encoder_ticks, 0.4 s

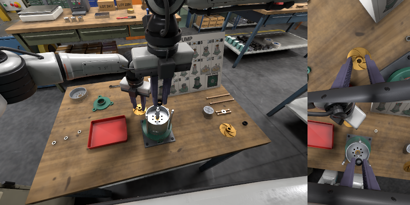R joints 118 23 -101 106 -65 85 -107, 386 -57 219, 0 -1 -100, 9 -100 1, 19. L joints 91 7 -108 69 -83 74 -144, 521 21 21, 0 1 -100, -42 -91 -1, 36. Torso joints 339. Base. Head -7 50. Camera 146 -9 503, 63 -8 -77, -12 -99 0
3392,2315,904,3252,1309,3013,835,19,3081,2127,818,2829,1104,2888,411,36,339,0,0,2048,1969,2622

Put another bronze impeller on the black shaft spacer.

3371,2308,893,3259,1284,2989,846,18,3081,2127,819,2830,1104,2888,411,36,339,0,0,2048,1969,2622
